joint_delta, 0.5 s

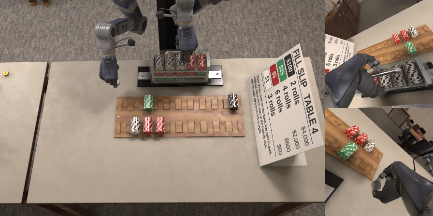R joints 29 -9 -7 136 13 -92 -19, 345 -256 79, 0 0 -100, 100 1 0, 13, tips 15 27 124, 15 65 125, 7 45 63, -10 43 56, -22 42 51. L joints -107 40 50 135 -69 -115 20, 271 28 185, -7 -15 -99, -96 -27 11, 51, tips 15 -14 124, 24 -80 125, 6 -80 126, -10 -40 67, -21 -39 59. Torso joints 602. Base. Camera 1061 -5 1303, -43 -3 -90, -1 100 -3

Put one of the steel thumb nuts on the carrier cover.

R503455503474500567476487t501514496i502487496m500500500r500499500l501499500 L494492508500509503509500t500499500i500500500m500500500r500500499l500500499 T523 B500500500
